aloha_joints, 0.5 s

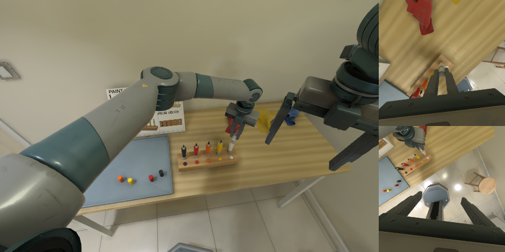R joints 101 46 -73 137 -67 101 -66, 394 -201 488, -1 0 -100, -34 -94 0, 128. L joints 82 -5 -105 58 91 -74 -136, 664 -110 189, 0 0 -100, -35 -94 0, 19. Torso joints 892. Base. Camera 134 12 815, 65 13 -75, 19 -98 0
[1.439, -0.089, -1.831, 1.019, 1.587, -1.288, -2.378, 0.15, 1.754, 0.810, -1.282, 2.393, -1.169, 1.758, -1.152, 1.00, 0.892, 0.000, 0.000, 0.000]

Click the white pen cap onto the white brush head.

[1.438, -0.079, -1.832, 1.035, 1.583, -1.285, -2.371, 0.00, 1.754, 0.810, -1.282, 2.393, -1.169, 1.759, -1.152, 1.00, 0.892, 0.000, 0.000, 0.000]
